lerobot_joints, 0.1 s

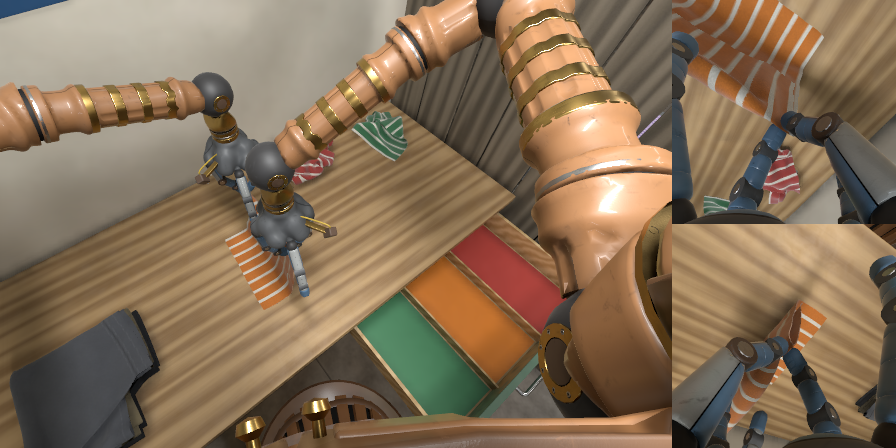R joints 21 100 -120 121 83 -59 3, 499 -9 1043, 0 1 -100, -11 99 1, 0, tips 0 -7 179, 115 0 177, 0 12 180, -115 0 177. L joints 26 89 -109 89 90 -71 -20, 715 73 1044, -1 0 -100, -11 99 0, 0, tips 0 9 180, 115 0 177, 0 -10 181, -115 0 177. Torso joints 506. Base. Head -15 57. Camera 107 -18 1736, 52 -14 -84, -26 -97 0
{"right_j1.pos": 20.9, "right_j2.pos": 100.3, "right_j3.pos": -119.7, "right_j4.pos": 120.9, "right_j5.pos": 83.2, "right_j6.pos": -59.1, "right_j7.pos": 2.9, "right_grip.pos": 0, "right_thumb_x.pos": 0.0, "right_thumb_y.pos": -7.2, "right_thumb_z.pos": 179.2, "right_index_x.pos": 115.3, "right_index_y.pos": 0.0, "right_index_z.pos": 177.2, "right_middle_x.pos": 0.4, "right_middle_y.pos": 11.8, "right_middle_z.pos": 180.1, "right_ring_x.pos": -115.2, "right_ring_y.pos": 0.0, "right_ring_z.pos": 176.9, "left_j1.pos": 26.1, "left_j2.pos": 89.3, "left_j3.pos": -109.0, "left_j4.pos": 89.3, "left_j5.pos": 89.6, "left_j6.pos": -71.3, "left_j7.pos": -20.3, "left_grip.pos": 0, "left_thumb_x.pos": 0.0, "left_thumb_y.pos": 8.9, "left_thumb_z.pos": 179.8, "left_index_x.pos": 115.1, "left_index_y.pos": 0.2, "left_index_z.pos": 176.9, "left_middle_x.pos": -0.2, "left_middle_y.pos": -10.1, "left_middle_z.pos": 180.5, "left_ring_x.pos": -115.3, "left_ring_y.pos": -0.2, "left_ring_z.pos": 177.2, "t1.pos": 505.6, "forward.pos": 0.0, "left.pos": 0.0, "turn_left.pos": 0.0, "pan.pos": -15.0, "tilt.pos": 57.0}

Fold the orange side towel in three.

{"right_j1.pos": 22.5, "right_j2.pos": 99.1, "right_j3.pos": -121.3, "right_j4.pos": 120.6, "right_j5.pos": 81.1, "right_j6.pos": -58.3, "right_j7.pos": 1.9, "right_grip.pos": 0, "right_thumb_x.pos": 0.0, "right_thumb_y.pos": 2.3, "right_thumb_z.pos": 173.6, "right_index_x.pos": 115.8, "right_index_y.pos": 0.0, "right_index_z.pos": 177.5, "right_middle_x.pos": 0.0, "right_middle_y.pos": -4.1, "right_middle_z.pos": 171.1, "right_ring_x.pos": -115.4, "right_ring_y.pos": 0.0, "right_ring_z.pos": 176.6, "left_j1.pos": 23.9, "left_j2.pos": 87.6, "left_j3.pos": -109.3, "left_j4.pos": 86.8, "left_j5.pos": 88.3, "left_j6.pos": -70.7, "left_j7.pos": -20.1, "left_grip.pos": 0, "left_thumb_x.pos": 0.0, "left_thumb_y.pos": -1.1, "left_thumb_z.pos": 174.2, "left_index_x.pos": 115.2, "left_index_y.pos": 0.2, "left_index_z.pos": 176.9, "left_middle_x.pos": 0.1, "left_middle_y.pos": 6.0, "left_middle_z.pos": 171.3, "left_ring_x.pos": -115.8, "left_ring_y.pos": -0.2, "left_ring_z.pos": 177.4, "t1.pos": 505.7, "forward.pos": 0.0, "left.pos": 0.0, "turn_left.pos": 0.0, "pan.pos": -15.0, "tilt.pos": 57.0}
